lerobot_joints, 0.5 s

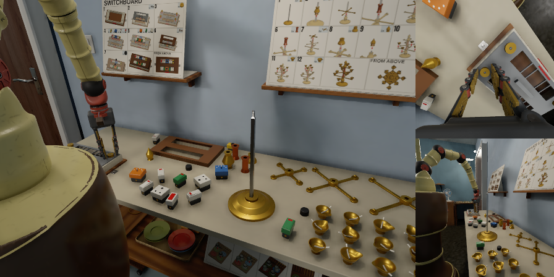R joints -22 38 38 78 0 25 -15, 576 215 63, 0 0 -100, -60 80 0, 34. Torso joints 340. Base. Camera -246 -476 593, 85 28 -45, 28 -96 -5
{"j1.pos": -21.5, "j2.pos": 38.3, "j3.pos": 38.0, "j4.pos": 78.1, "j5.pos": -0.4, "j6.pos": 25.4, "j7.pos": -14.8, "grip.pos": 26, "t1.pos": 339.9, "forward.pos": 0.0, "left.pos": 0.0, "turn_left.pos": 0.0}

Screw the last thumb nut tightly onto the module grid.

{"j1.pos": -21.6, "j2.pos": 38.2, "j3.pos": 37.9, "j4.pos": 78.4, "j5.pos": -0.7, "j6.pos": 25.2, "j7.pos": -84.6, "grip.pos": 26, "t1.pos": 339.9, "forward.pos": 0.0, "left.pos": 0.0, "turn_left.pos": 0.0}
